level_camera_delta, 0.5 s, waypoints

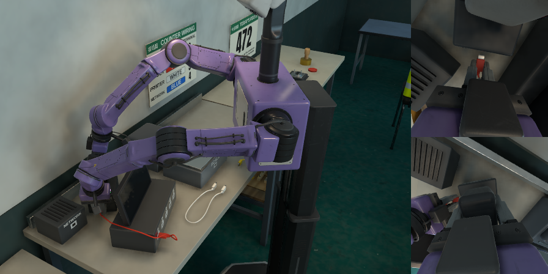R -374 834 1158, -21 98 -2, -10 0 99, 64. L -357 941 1056, -3 96 29, 99 0 11, 16. Base. Camera 992, 1 52 85, 100 -1 0

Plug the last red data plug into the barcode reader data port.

R505501470500498499490 L502501471501501501484 B500500499
